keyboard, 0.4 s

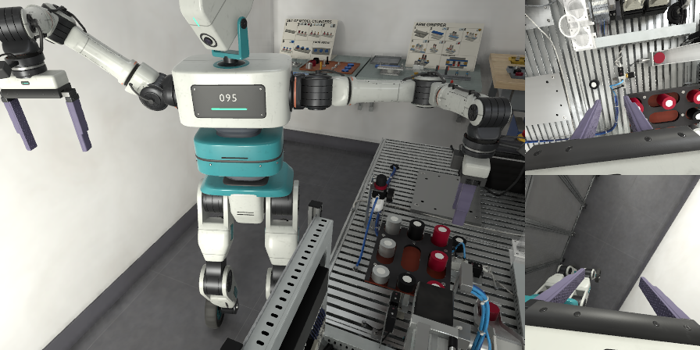R -488 353 742, 0 100 0, -99 0 12, 128. L 455 553 695, 0 100 0, -43 0 -90, 53. Base. Camera 716, -2 52 85, 100 4 0

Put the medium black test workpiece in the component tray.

L> d45 f59 w36
